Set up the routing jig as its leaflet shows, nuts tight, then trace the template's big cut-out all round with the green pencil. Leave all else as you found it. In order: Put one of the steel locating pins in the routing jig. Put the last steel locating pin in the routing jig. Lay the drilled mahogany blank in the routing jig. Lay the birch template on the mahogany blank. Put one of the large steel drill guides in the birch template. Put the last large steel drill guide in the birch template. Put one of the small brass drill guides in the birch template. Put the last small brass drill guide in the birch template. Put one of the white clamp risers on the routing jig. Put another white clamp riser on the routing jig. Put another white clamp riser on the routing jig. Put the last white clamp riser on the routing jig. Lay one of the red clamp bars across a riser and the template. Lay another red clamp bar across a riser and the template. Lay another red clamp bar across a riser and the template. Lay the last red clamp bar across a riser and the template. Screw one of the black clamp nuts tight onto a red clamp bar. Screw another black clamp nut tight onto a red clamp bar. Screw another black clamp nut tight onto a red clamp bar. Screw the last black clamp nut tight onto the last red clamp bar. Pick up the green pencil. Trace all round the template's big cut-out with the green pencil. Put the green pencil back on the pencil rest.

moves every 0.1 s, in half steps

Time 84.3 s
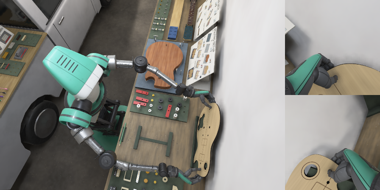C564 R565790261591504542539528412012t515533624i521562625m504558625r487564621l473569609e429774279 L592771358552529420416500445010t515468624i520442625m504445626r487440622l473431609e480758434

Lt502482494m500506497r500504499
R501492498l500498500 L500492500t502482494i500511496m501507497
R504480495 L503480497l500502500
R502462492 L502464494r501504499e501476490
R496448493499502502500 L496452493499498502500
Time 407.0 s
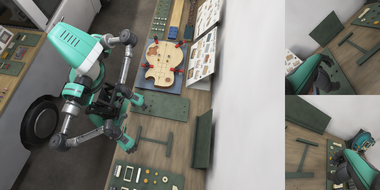C564 R464772300500600500578500437028t515525624i521568625m504569625r488569622l473571609e365750299 L474789365500600500405500532056t515489624i524418625m506417625r490460566l479461559e464718457

L493500465500478500500e495528453
L497500482500488500500
hold
hold
hold
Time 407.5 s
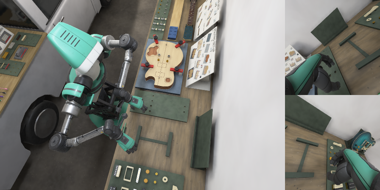C564 R464772301500600500578500438028t515525624i521568625m504569625r488569622l473571609e365750299 L473789362500600500403500524056t515489624i524418625m506417625r490460566l479461559e464721450

hold
Lt502498500i499500500m499501500r500502500l501502501
Lt505483500i498511501m497510501r499501506l501500505
Lt505481500i498509501m497511500r499498509l501499507
Li499510501m499516496r498498509l498499508
Li499511500m501516495r499497509l498498508
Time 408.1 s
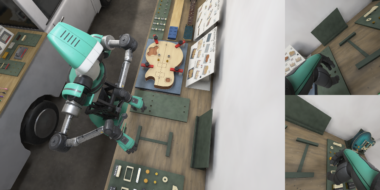C564 R464772301500600500578500437028t515525624i521568625m504569625r488569622l473571609e365750299 L473789362500600500403500524026t520471625i522428627m504432623r489460575l478461567e464721450

Li499511499m501515494r499496509l498497508
Lt500499500m501514493r500495509l499496508
Li500504499m500514492r500495509l499496508
Lm500513491r500494509l500495507
Lm500512490r500493509l500494507
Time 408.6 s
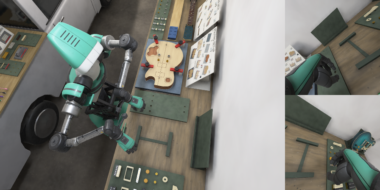C564 R464772300500600500578500438028t515525624i521568625m504569625r488569622l473571609e365750299 L473789362500600500403500524009t520470625i521438625m504454612r488452590l477455580e464721450

Lm501511490r500492508l500495506
Lm500510489r500494507l499497505
Lm500509489r500496506l500498504
Lm500508488r500498505l500498504
Lm500507488r500498505l501498504 B498496500
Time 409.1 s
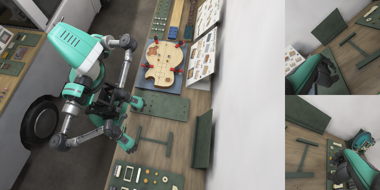C564 R464772300500600500578500437028t515525624i521568625m504569625r488569622l473571609e365750299 L473789362500600500403500524001t520469625i521438625m505469594r489445600l476450587e464721450

Lm500505489r500498505l501498504 B493490500
Lm500503491r500498505l501499504 B488483501
L491498493m500501493r500498505l500498504 B484477501
Lm500499494r500497504l500498504 B481471500
Lm500498495r500497504l500498504 B478468500
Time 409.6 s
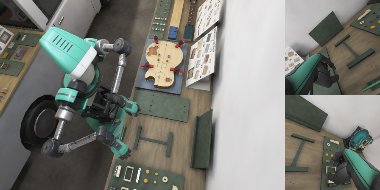C564 R453772291500600500578500438028t515525624i521568625m504569625r488569622l473571609e356750291 L462789352500600500403500524000t520469625i521438625m505472581r489441608l477447594e454721442

Lm500498495r499497504l500498503 B477466501
Lm500498495r499497504l500497503 B477465501
Lm500498495r500497504l500497503 B477465501
Lm500498496r500497504l500497503 B478468501
Lm500497496r500497504l500498503 B481472501
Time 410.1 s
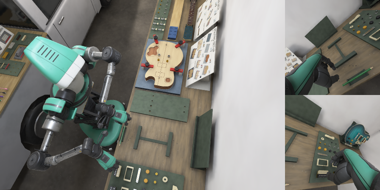C564 R437772276500600501578500438028t515525624i521568625m504569625r488569622l473571609e340750276 L446789337500600500403500524001t520469625i521438625m505469573r488436614l477443599e438721427

Lm500497496r500497504l500497503 B485478500
Lm500497496r500496503l500497503 B489484500
Lm500497496r500496503l500497503 B494491500
Lm500497496r500495503l500497503
Lm500497497r500496503l500497502
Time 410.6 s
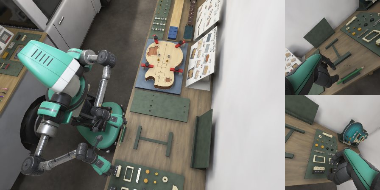C564 R432772271500600501578500438028t515525624i521568625m504569625r488569622l473571609e333750270 L441789332500600500403500524003t520469625i521438625m505464567r488430619l477439604e431721421

Lm500497497r500497502l500496502
Lm500497497l500496502
Ll500496502
Lm500499499l499496502
Ll499496502
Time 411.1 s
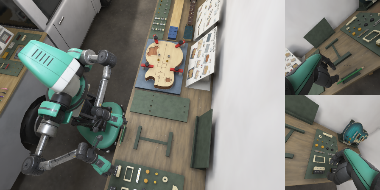C564 R432772271500600501578500438028t515525624i521568625m504569625r488569622l473571609e333750270 L441789333500600500403500524005t520469625i521438625m505460564r488427621l477433607e431721421

Ll499496502
Ll500496501
Ll500496501
L500514500l500496501e505512497
L501544498l499496501e518542497
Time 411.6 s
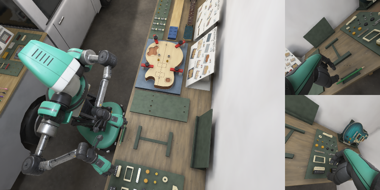C564 R432772272500600500578500438028t515525624i521568625m504569625r488569622l473571609e333750270 L441792333500600500403500524005t520470625i521438625m505460564r488427621l476425609e432722421

L501570498l499496501e527574491
L501586498l499496501e529598494
L500586500l499496500e525600501
L499576502l499495500e515588500
L497558503l499495500e507568498
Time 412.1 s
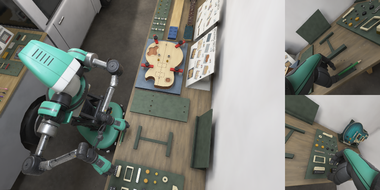C564 R432772272500600501578500438028t515525624i521568625m504569625r488569622l473571609e333750270 L441812332500600500403500524005t520470625i521438625m505460564r488427621l474420610e438746420

L499526502e502534501
Ll499495499
Ll499495499
hold
L500506500l500499500
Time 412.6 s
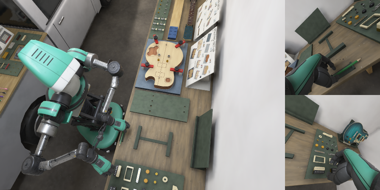C564 R432772272500600500578500438028t515525624i521568625m504569625r488569622l473571609e333750270 L441815333500600500403500524005t520470625i521438625m505460564r488427621l472411609e438750420

L502522501l500499500e501530502
L501532502e501546502
L501532502e501540504
L501522502e499524502
Ll500499500
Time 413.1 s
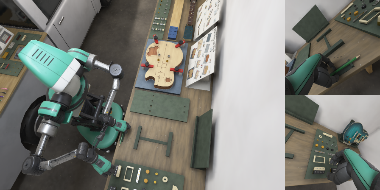C564 R432772272500600500578500438028t515525624i521568625m504569625r488569622l473571609e333750270 L442822333500600500403500524005t520470625i521438625m505460564r488427621l472410609e438759421

hold
hold
Lt500493500i500508497
L500500500
Lt500493500i500508497
Lt500495500i500506498
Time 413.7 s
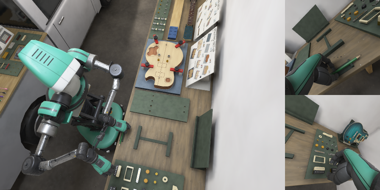C564 R432772272500600500578500438028t515525624i521568625m504569625r488569622l473571609e333750270 L442822333500600500403500524000t520465625i521445623m505460564r488427621l472411609e438759421

Lt500492498i500506498
Lt500488497i500506498
Lt500485495i500506498
Lt502485495i499506498
Li498507497
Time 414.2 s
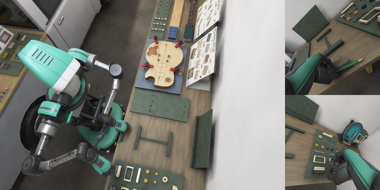C564 R432772272500600500578500438028t515525624i521568625m504569625r488569622l473571609e333750270 L442822333500600500403500524000t519462625i522445623m505460564r488427621l472411609e438759421

Lt502486495
hold
hold
Lt504509501i501508497
Lt506511501
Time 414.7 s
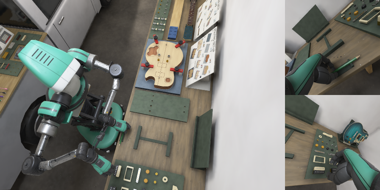C564 R432772272500600500578500438028t515525624i521568625m504569625r488569622l473571609e333750270 L442822333500600500403500524000t520462625i520444623m505460564r488427621l472411609e438759421

Lt507511501
Lt505508500i500508496
Lt501501500i499507497
Lt496495499i499505498
Lt494492499i499501500
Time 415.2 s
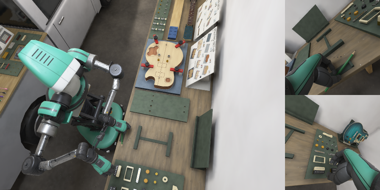C564 R432772272500600500578500438028t515525624i521568625m504569625r488569622l473571609e333750270 L442822333500600500403500524000t526472625i521456618m505460564r488427621l472411609e438759421

Lt495492499i500499501
Lt493489499i500498502
Lt491489498i500498501
Lt491488498
Lt494486497i500501499
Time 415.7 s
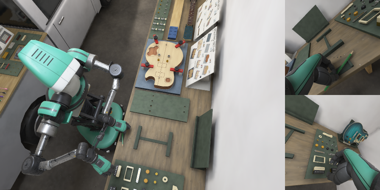C564 R432772272500600500578500438028t515525624i521568625m504569625r488569622l473571609e333750270 L441822333500600500403500524000t519466626i520452621m505460564r488427621l472411609e438759421

Lt500501499i500494502
Lt506505498i499496500
Lt507504498i499496500
Lt505508499i500495500
Lt499509500i501492502
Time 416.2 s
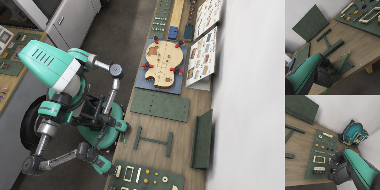C564 R432772272500600500578500438028t515525624i521568625m504569625r488569622l473571609e333750270 L442822333500600500403500524000t524469624i520447622m505460564r488427621l472411609e438759421

Lt497507501i501492503
Lt497504501i501494502
Li500496502
Li500497501
Lt499499500
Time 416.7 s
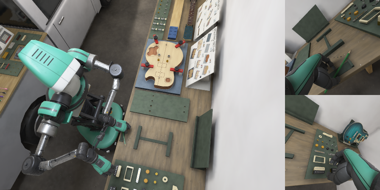C564 R432772272500600500578500438028t515525624i521568625m504569625r488569622l473571609e333750270 L442822333500600500403500524013t521476625i521436625m505460564r488427621l472411609e438759421

hold
hold
L501498496500488500500e494516492
L500496494500478500500e487532482
L499494489500472500500e482538474
L498496487500468500500e476534466
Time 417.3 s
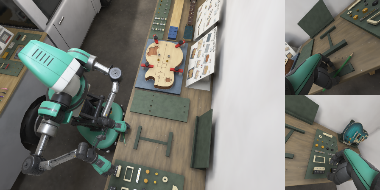C564 R432772272500600500578500438028t515525624i521568625m504569625r488569622l473571609e333750270 L442822331500600500400500507013t520476625i521436625m505460564r488427621l472411609e436764417

L498498485500466500500e474524461
L498498485500468500500e474510461
L498502487500472500500
L499500487501476498500
L501504490501484498500
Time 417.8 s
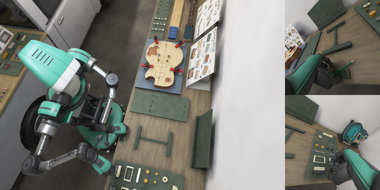C564 R432772272500600500578500438028t515525624i521568625m504569625r488569622l473571609e333750270 L441822327500600500402500480013t520476625i521436625m505460564r488427621l472411609e429768408

L502508494
hold
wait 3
L500500500
L499502502
hold
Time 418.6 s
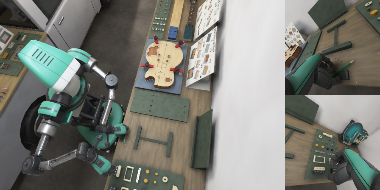C564 R432772272500600501578500438028t515525624i521568625m504569625r488569622l473571609e333750270 L442823327500600500402500479013t520476625i521436625m505460564r488427621l472411609e428768406

hold
hold
Lt502494500i501504500
Lt500493501
hold
Lt500495500i500504500
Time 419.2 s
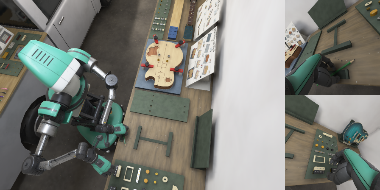C564 R432772272500600500578500438028t515525624i521568625m504569625r488569622l473571609e333750270 L441823327500600500402500479009t520473626i522439625m505460564r488427621l472411609e428768406

Li499504500
hold
Lt501496499i500503500
Li500502500
hold
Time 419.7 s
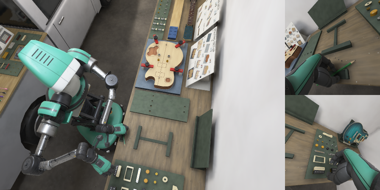C564 R432772272500600500578500438028t515525624i521568625m504569625r488569622l473571609e333750270 L441823327500600500402500479007t521474626i521444625m505460564r488427621l472411609e428768406

Lt502496500
hold
hold
L500500500
hold
L501498498t501496499
Lt500496499
L502500501
L502500501
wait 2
Lt505511499i500496500
